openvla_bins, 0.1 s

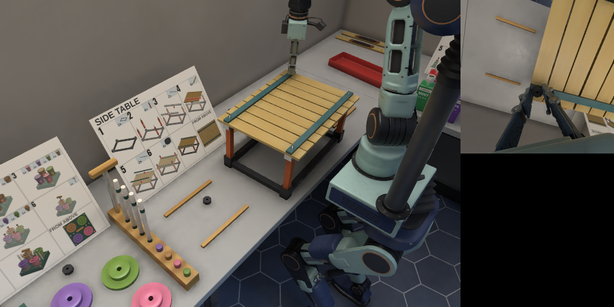R 226 -319 1323, 0 74 67, -15 66 -74, 25. Base. Camera 880, 0 -74 -67

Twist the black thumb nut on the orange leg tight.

127 126 128 129 125 127 0 128 128 128
